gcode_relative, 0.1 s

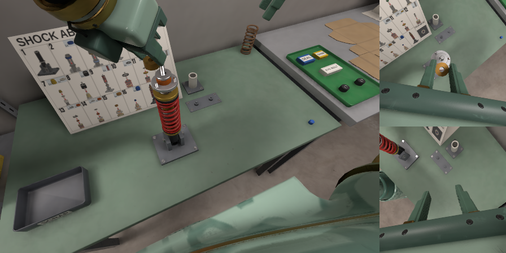R 525 -393 359, 15 30 -94, 88 -48 -1, 50. L 419 -65 379, 37 -42 -83, -75 -66 0, 26. Camera 162 -27 545, 50 -21 -84, -39 -92 0

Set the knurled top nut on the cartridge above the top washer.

T2 G91 G1 X2.9 Y-3.2 Z-0.4 A0.0 B0.0 C0.0 S0.0
